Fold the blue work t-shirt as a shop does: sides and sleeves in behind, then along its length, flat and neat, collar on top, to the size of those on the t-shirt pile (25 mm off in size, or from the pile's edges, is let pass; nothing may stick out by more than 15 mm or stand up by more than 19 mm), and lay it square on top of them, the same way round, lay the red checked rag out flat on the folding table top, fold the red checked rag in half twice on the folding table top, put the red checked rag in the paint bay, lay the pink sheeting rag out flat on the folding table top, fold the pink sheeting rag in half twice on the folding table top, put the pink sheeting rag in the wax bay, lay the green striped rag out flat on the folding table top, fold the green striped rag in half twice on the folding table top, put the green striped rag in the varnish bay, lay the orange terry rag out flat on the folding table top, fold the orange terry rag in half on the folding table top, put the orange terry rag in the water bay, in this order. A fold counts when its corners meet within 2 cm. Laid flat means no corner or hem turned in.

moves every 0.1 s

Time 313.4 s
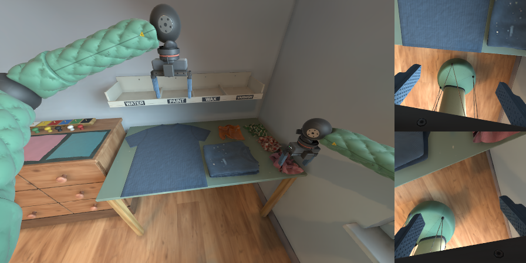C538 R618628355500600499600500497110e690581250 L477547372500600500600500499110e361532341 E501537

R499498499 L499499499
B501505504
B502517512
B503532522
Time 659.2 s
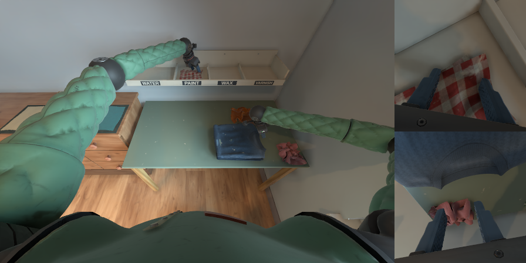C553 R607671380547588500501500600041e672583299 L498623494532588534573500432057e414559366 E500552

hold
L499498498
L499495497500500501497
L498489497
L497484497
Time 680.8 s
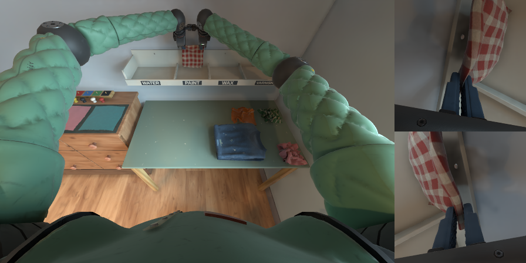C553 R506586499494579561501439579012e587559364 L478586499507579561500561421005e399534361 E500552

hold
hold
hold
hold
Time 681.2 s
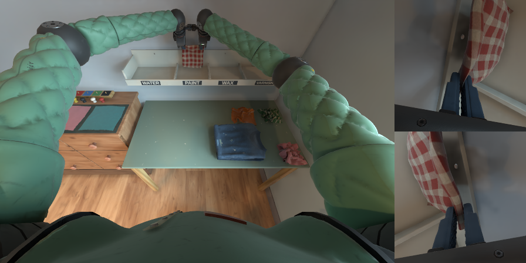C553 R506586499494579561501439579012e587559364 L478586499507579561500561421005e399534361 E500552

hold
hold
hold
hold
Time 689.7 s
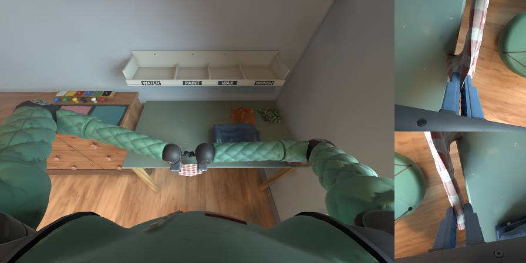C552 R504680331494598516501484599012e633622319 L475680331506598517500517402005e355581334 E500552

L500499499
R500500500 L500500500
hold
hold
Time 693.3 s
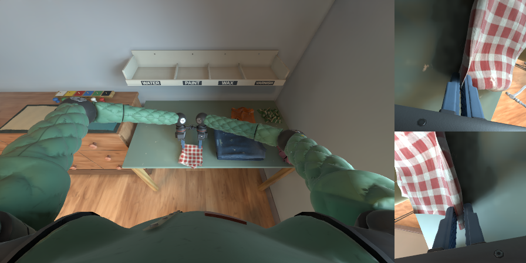C553 R504704375494588453501547588013e610623332 L475705375506588454500454411005e378588346 E500552

hold
L500499499
hold
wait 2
L500498500500500500515
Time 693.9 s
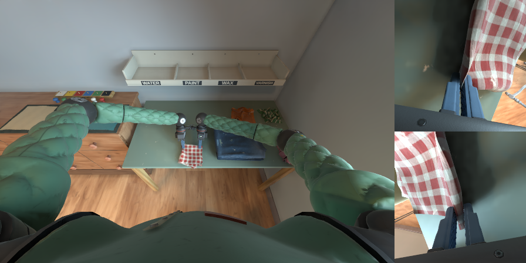C553 R504704375494588453500547588013e610623333 L475705375507588453500453412005e379589347 E500552

L500498501500500501518
L500498503
L501497504500500500519
L500495505
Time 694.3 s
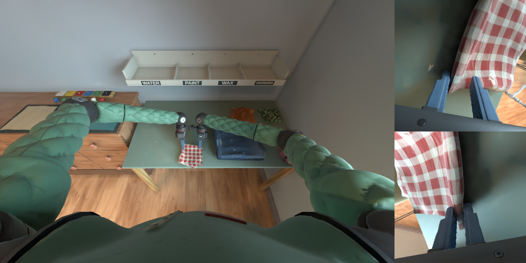C553 R504704375494588453500547588013e610623333 L475705377506588453500453412030e379589347 E500552

L500492505
L499486505
L498481505500500500505e503493504
L498480504501500500500e502491504
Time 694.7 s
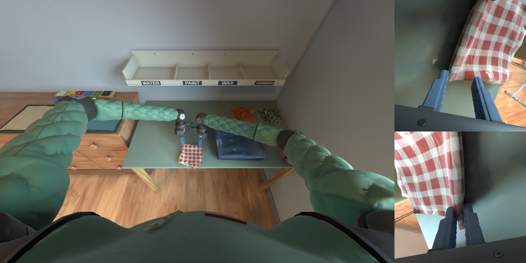C553 R504705375494588453501547588013e610623333 L474699380506588453500453412035e378586347 E500552

L499481502503500500500
L500485499508500500500
L501487496514500500504
L501489490516500500500
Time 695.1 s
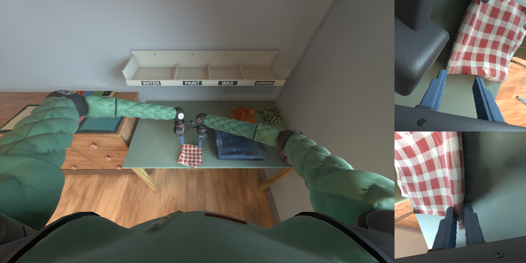C553 R504705375494588453500547588013e610623332 L474693379506594467500467406039e373580346 E500552

L502489484517501500500
L503490481517500500500e490489497
L504490479516500500504e492489498
L503492477516500501500
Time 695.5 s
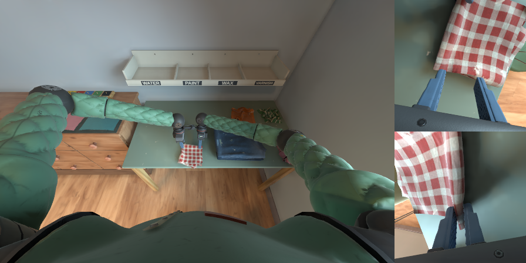C553 R504705376494588453501547588013e610623333 L475689371506599492500492400043e367574344 E500552

L503493477516500500500
L503496478516500500500
L504497479516501500504
L506499477516503500500
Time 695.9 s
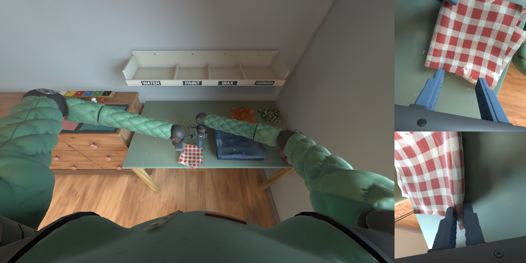C553 R504705376494588453501547588013e610623333 L476688362506598516499516401047e362575341 E500552

L508501477516503500500
L510504475517503501500e506521498
L511506474517504501504
L511508474516504500500
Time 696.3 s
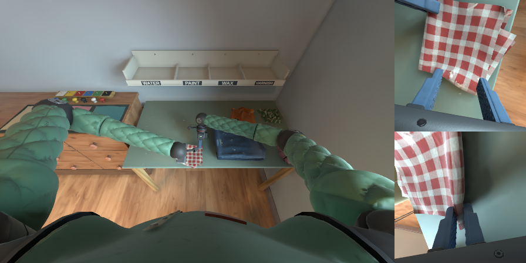C553 R504705376494588453500547588013e610623333 L480691351507591540493540409051e363584339 E500552

L511509475516504500500
L512509476516504500500
L513509479516504500503e517528499
L513510483516504500500
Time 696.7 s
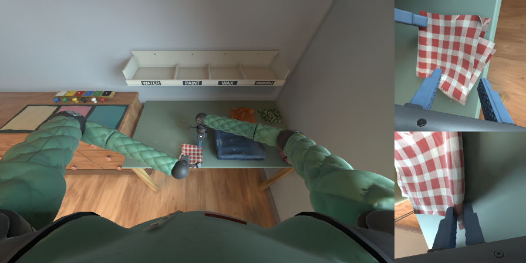C553 R504704376494588453501547588013e610623333 L486695342511579560488561421054e369597337 E500552

L513512488515503500500
L513514490513503499500
L513517492512503498500
L513519494511503498500e508530485
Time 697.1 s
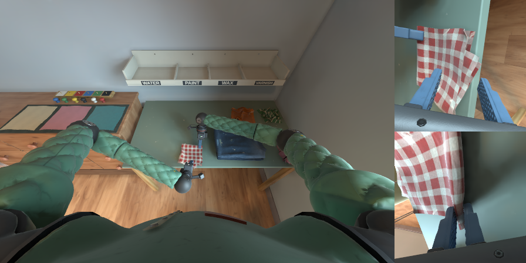C553 R504704376494588453500547588013e610623333 L491702339515566573487575435054e375609335 E500552

L512521495510503498500e505532481
R500499499 L510520496508503498500
L507514499506502499500
L504507500
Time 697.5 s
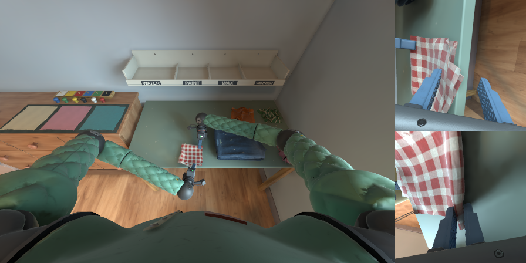C553 R504704376494588453500547588013e610623334 L495710338519558579486582444054e378620329 E500552

L501502499501501500500
hold
hold
L498505501
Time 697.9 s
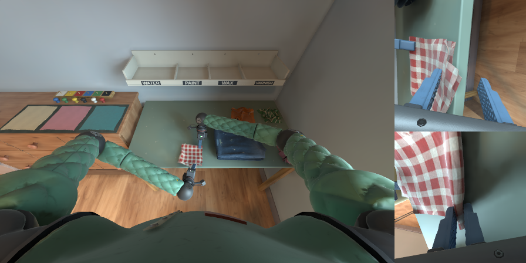C553 R504704376494588453500547588013e609623333 L495710338520557579486582444054e378621329 E500552

L497511503
L498510503
L499507501
L500504499
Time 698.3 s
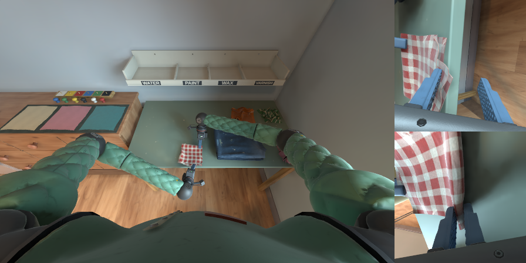C553 R504705376494588453500547588013e610623333 L494715339520557579486582444054e378622328 E500552

L500502498
L499501496
L498501494500500500503e502499502
L498501493500500500497e501499501
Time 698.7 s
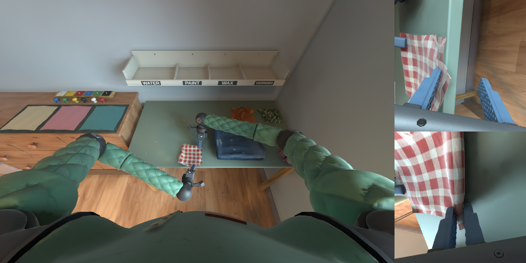C553 R504705376494588453500547588013e609623334 L493715338520557580486582445058e379623328 E500552

L499500494500500500488
L499499497502500500500e497504495
L500500499504500499488e496508491
L500498501505500499500e498506493
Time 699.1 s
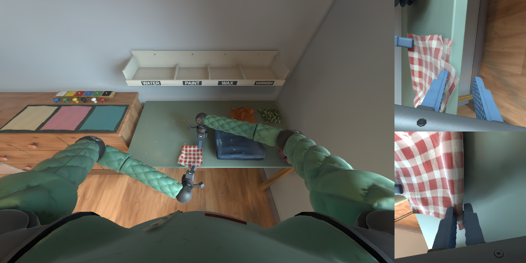C552 R504705376494588453500547588013e609623334 L493714338521551583487586450036e377625325 E500552

L500499501505500499487
L501497501505500499500
L501499500504500498487
L501496500504500498500
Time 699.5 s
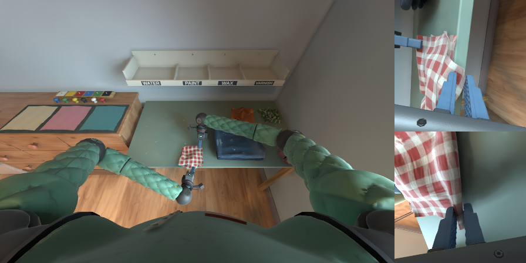C552 R504705376494588453500547588013e609623334 L494712338522544587489590458013e378627324 E500552

L501495500504500499494
L501493499
L501493498501500500495
L501494498
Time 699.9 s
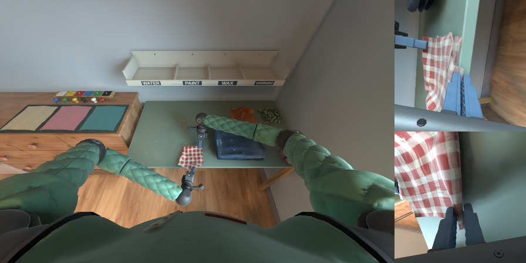C553 R504705376494588453500547588013e609623333 L494710338522541589490591461003e378627323 E500552

L501495497
hold
L500498499
hold
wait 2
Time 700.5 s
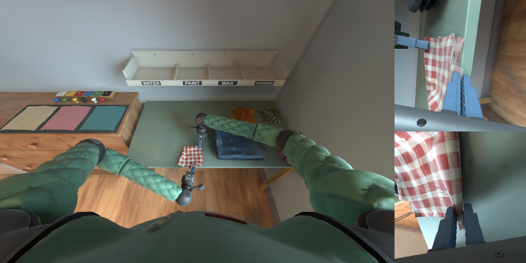C553 R504705376494588453500547588013e609623333 L494709338522541589490591461003e377627323 E500552

L501498500499499500500e503498504
L502497500498498500500e504498505
L504495500497497501500
L505494499497496501500
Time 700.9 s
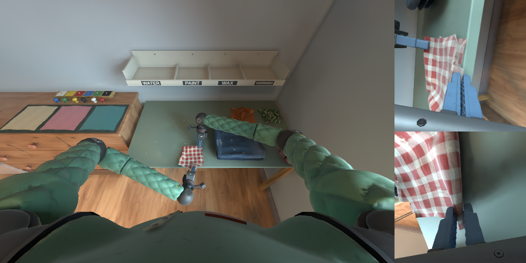C553 R504705376494588453500547588013e609623334 L495708338519544588491590457003e378627324 E500552

L506495500497496501500
L505497500496496501500
L505497501496496501500
L506497501495496501500
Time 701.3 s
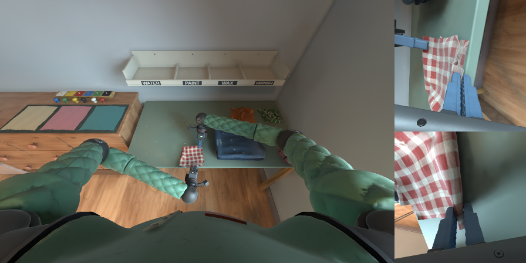C553 R504705376494588453500547588013e609623334 L497707339513549586492587451003e381628324 E500552

L506498502495496500500
L506499502496496500500
L505499502496496501500
L505499502495496501500
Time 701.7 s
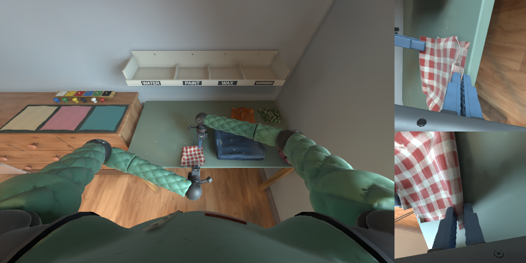C553 R504705376494588453500547588013e609623334 L500707340507555583495583445003e383630324 E500552

L505499502495496500500
L505498502496496500500
L505498502496496500500e509500505
L506499503496496500500
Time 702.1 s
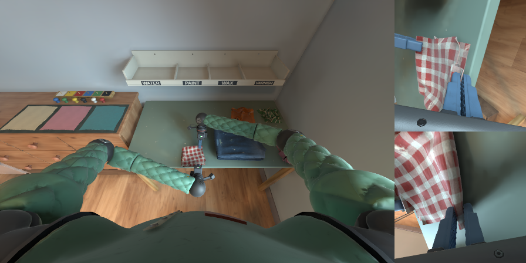C553 R504705376494588453500547588013e609623334 L502706341502561580498580439003e386631325 E500552

L506499503496496500500
L505499503496495500500
L504499503497495500500
L504499503497496500500
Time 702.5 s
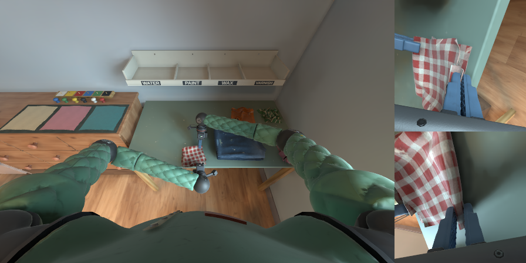C553 R503705376494588453500547588013e609623333 L504707343497565576503576435003e389632325 E500552

L504499502497497500500
L503499502498498500500
hold
hold
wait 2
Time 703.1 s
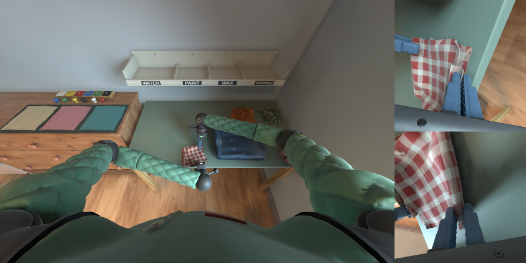C553 R503705376494588453500547588013e609623333 L505707344495567574504574433003e390633325 E500552

R500499500500500500515 L500498499500500500515
R500498502500500500520 L500497498500500500519
R500497504 L500496496
R500495505 L500494493500499500522
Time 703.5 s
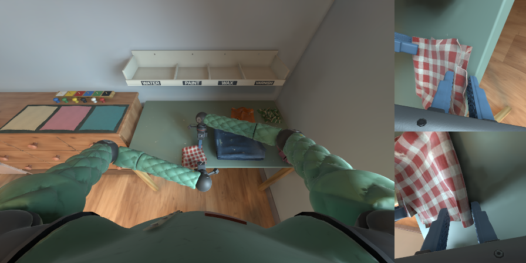C553 R504704378494588453500548588033e609623334 L505706343495567574504574433025e390633325 E500552

R500491505 L500493489
R500487506 L499492485
R500483506e496491508 L498491483e498499500
R500481505501500500504 L497490483500501500504
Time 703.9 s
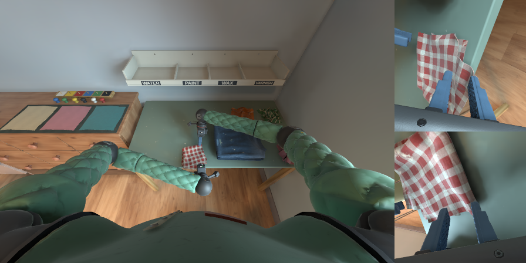C553 R504698381493588453500547588033e609620336 L504702337495567574505574433029e390634324 E500552

R501483503504498500500 L497489488499503496500
R501486500507495500500 L495489494498504492500
R502488496511493500500 L491488499498506489500
R504489494513492501496 L486488500497507487500
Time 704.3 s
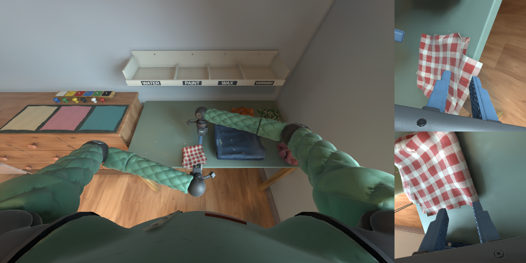C553 R505693380497593464493535593037e613616336 L501698335509569572509571430029e381630322 E500552

R506489491514492501500 L480488499496508486500e452470492
R506489488514492501495 L476487500497508486500e448466489
R508490487514492501500 L472486501497508486500e445464483
R509492486513492501500 L472486501496508486504e447463479
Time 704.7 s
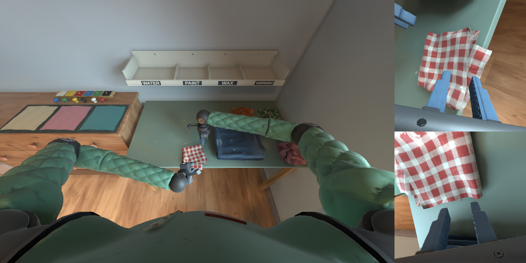C553 R508689376498599484481515597032e622613334 L491693335531569566515565425029e359617317 E500552

R510493484514491501500 L470486501496508486500e447461475
R510493484514491501500 L471484501497508486500e451462472
R509495484513492501500 L474484500496508486497e457464472
R508497485512492502503 L476483501495508487500
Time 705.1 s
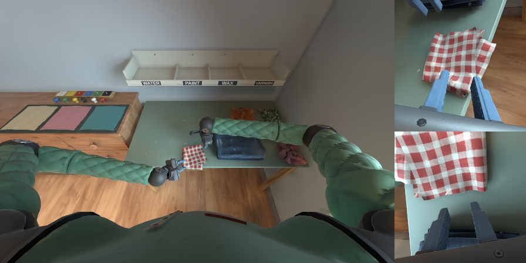C552 R512687369497600505468495595032e632610330 L479686336552564557519556420033e338601305 E500552

R508499485511490503500 L478482504493507489500
R507500485510488505494 L479482506490507491500
R507501485509488507500 L480482510489507492500
R508502484509489507500 L479480515489507493500
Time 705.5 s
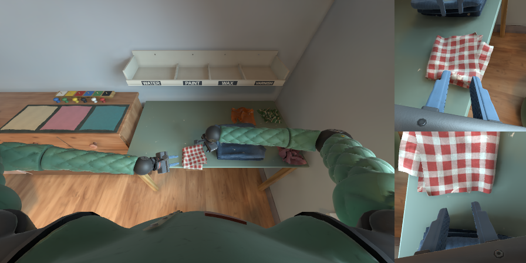C552 R515688363487597519454478586028e641609323 L469679340566563541517541410030e326585297 E500552

R508502485508490506500 L481479517490506494500
R508502487507491505500 L483480518491505494500e494464506
R507502488506492505500 L485482517492504495500e498466510
R506503488505493504500 L488483516494504495500e502463518
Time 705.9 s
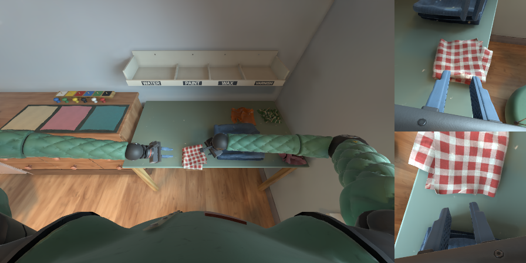C552 R518689357477594526445466576028e649609315 L462670348574561528513528405030e322569298 E500552

R506503488505493504500 L489484516494504496500e509462525
R505502489505494504503 L490485515494504496500e511459527
R505502490505494504500 L490484517494503496500e514458529
R505504487506492504500 L488481519493504496500e516457529
